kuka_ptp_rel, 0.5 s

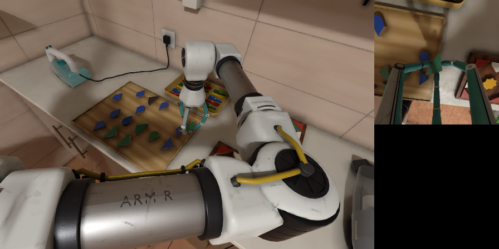R joints 79 53 -83 94 -97 88 -28, 523 -231 72, 0 0 -100, -36 -93 0, 29, tips 0 -21 199, 18 10 199, -17 10 199. Torso joints 441. Base. Camera 144 -430 598, 56 31 -76, 54 -84 5

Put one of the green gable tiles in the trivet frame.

PTP_REL {A1 -0.89, A2 10.10, A3 0.12, A4 -4.51, A5 1.68, A6 -2.46, A7 1.61}
GRIP(13.8)
SET_torso({t1 -1.6})
